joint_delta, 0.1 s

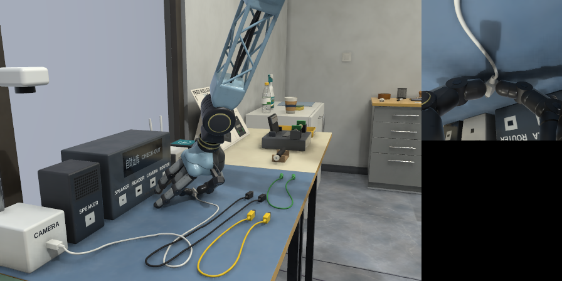R joints 3 52 -19 104 -27 4 -16, 762 -306 14, 29 -37 -88, 86 51 7, 11, tips 0 -19 157, 30 114 166, 0 15 161, -30 96 176. Torso joints 505. Camera 603 678 382, 11 -97 -21, -99 -11 -1

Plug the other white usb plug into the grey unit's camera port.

R493504493496501509502489t500508497i500493504m500482489r500499500
